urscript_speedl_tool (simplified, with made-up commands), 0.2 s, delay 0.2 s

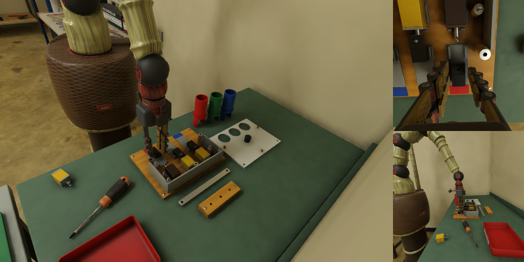R -91 524 517, 0 100 0, -76 0 -65, 31. Base. Camera 581, 6 64 76, 100 -9 0

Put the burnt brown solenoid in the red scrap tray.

speedl(in_tool([0.109, -0.001, -0.089, 0.00, -0.02, 0.00]), a=5)
rq_move(183)
set_base([0.000, 0.000, 0.00])
